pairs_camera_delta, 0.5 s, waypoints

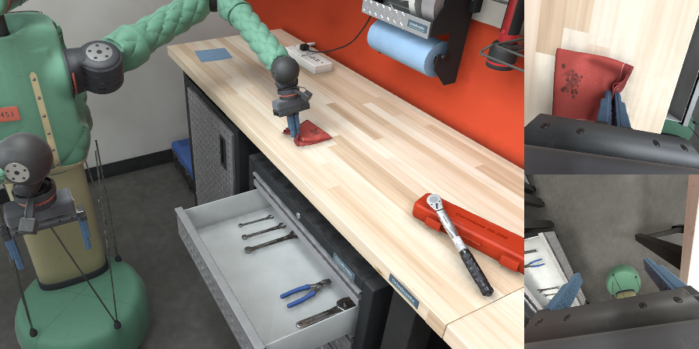R -395 147 910, -1 83 56, -89 25 -38, 110. L 109 -135 1569, 17 91 37, -89 31 -34, 4. Camera 1139, 1 -83 -56

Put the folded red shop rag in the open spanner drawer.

R: position x=+0 y=+0 z=+0 rotation rx=+0.0 ry=+0.1 rz=+0.0 | L: position x=-7 y=-31 z=-25 rotation rx=-1.7 ry=-2.2 rz=+3.1 grip=-4
